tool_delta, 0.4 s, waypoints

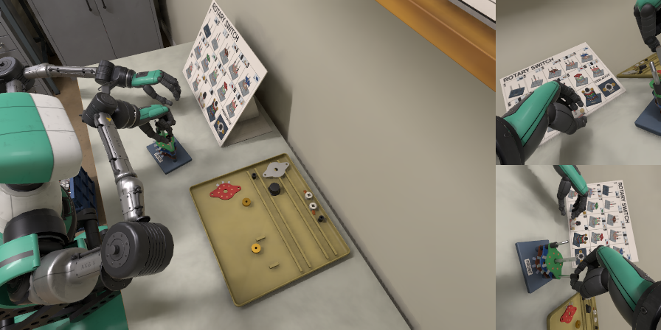R -212 677 572, 42 90 -13, 32 -2 95, 2, tips 16 34 123, 16 59 125, 7 44 66, -10 42 59, -22 40 54. L -235 728 778, 64 75 -16, -77 63 -14, 20, tips 15 -30 124, 21 -64 125, 4 -65 125, -12 -65 122, -27 -67 109. Base. Camera 806, 2 82 58, 100 -2 0

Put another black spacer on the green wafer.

R499500500500500500502t500499500i500501500m500501500r500500500l501501499 L500500500500500500501t500499499i500500500m500501499r500500500 B500500500
